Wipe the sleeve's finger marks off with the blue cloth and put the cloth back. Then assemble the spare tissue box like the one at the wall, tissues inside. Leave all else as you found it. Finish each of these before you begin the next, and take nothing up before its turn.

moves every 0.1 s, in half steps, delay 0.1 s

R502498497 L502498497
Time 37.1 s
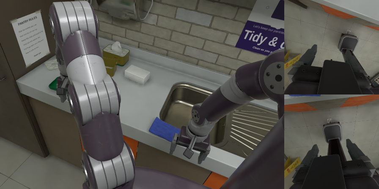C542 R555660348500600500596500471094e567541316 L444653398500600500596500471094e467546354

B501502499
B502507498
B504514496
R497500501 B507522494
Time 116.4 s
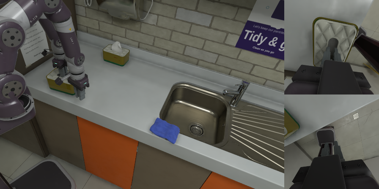C542 R440676432500600500580500439018e427552414 L403688487500600499471499404013e379566471

hold
L498496499
hold
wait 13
R499498497500500500540 L498498499
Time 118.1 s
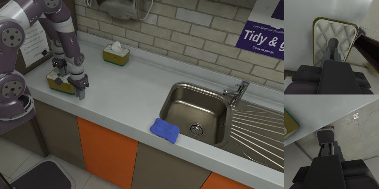C542 R439676432500600500580500439018e427552414 L403687487500600499471499404013e379566471

R499498497500500500540 L498500499
R498498499500500500540 L498502499
R498500499500500500540 L499502497
R498500499500500500534
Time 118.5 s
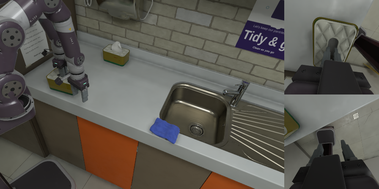C542 R439676432500600500580500439090e427552414 L403688487500600499471499404013e379567471

hold
hold
L500500500498500499493
L500500500498500499493
hold
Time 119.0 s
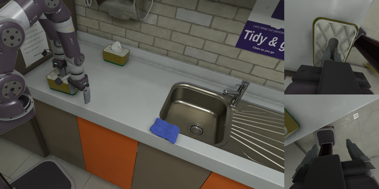C542 R439676432500600500580500439094e427552414 L403688487500600500471500404008e379567471

L499498497500500500495
hold
L497490498
L497480498
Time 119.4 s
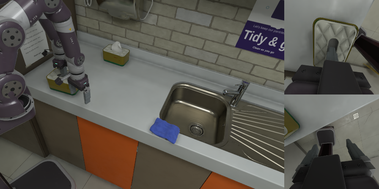C542 R439676432500600500580500439094e427552414 L403688487500600499471499404000e379567471

L497464498
L497448498
L490436494
L480430486
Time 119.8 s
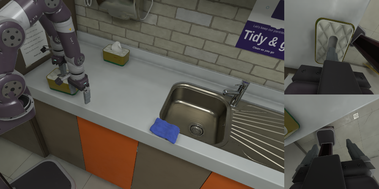C542 R439676432500600500580500439094e427552414 L403681487501600499471500404000e376561469

L469432478
L459440472500500500540
L449456464499500502540
L446470462499500502540
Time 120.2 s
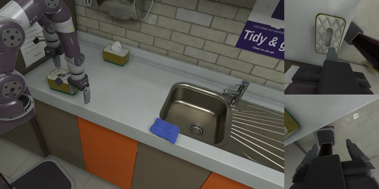C542 R439676432500600500580500439094e427552414 L397667483501600500471500404010e367549463

L457482471501500503540
L473492482502500501540
L486498492500500500515
hold
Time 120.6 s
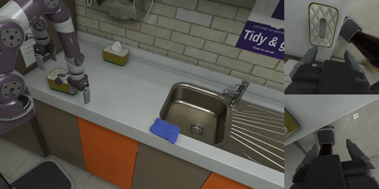C542 R439676432500600500580500439094e427552414 L388662477501600501471501404090e360544458

hold
L499498497
hold
hold
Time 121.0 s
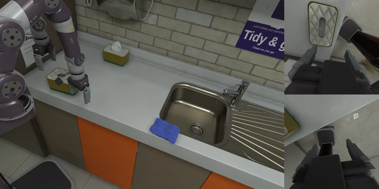C542 R439676432500600500580500439094e427552414 L388662477501600500471500404094e360544458

hold
hold
hold
hold
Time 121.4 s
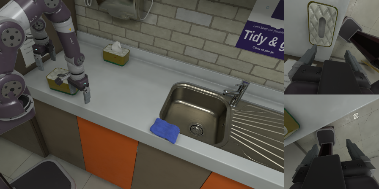C542 R439676432500600500580500439094e427552414 L388662477501600500471500404094e360544458

hold
hold
hold
